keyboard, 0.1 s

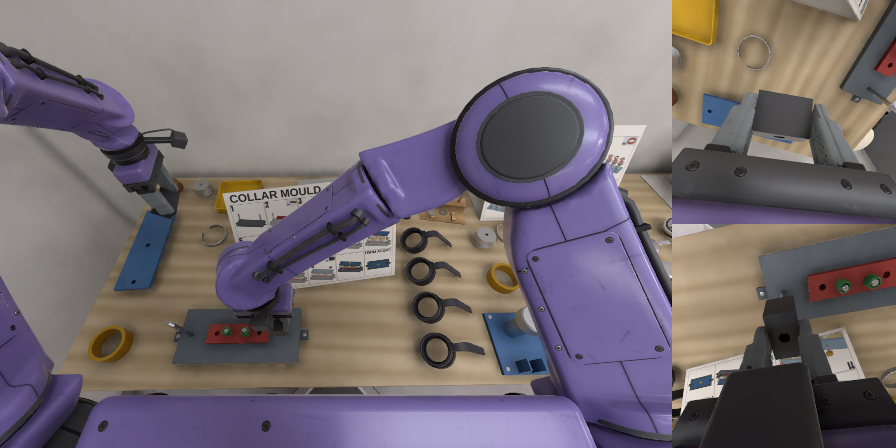R -123 546 151, 0 100 0, -100 0 -1, 31. L -379 445 384, 0 100 0, 20 0 -98, 56. Base. Head 0 55. Camera 1521, 0 82 57, 100 0 0

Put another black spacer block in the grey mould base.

R> f14 x10 L> x10
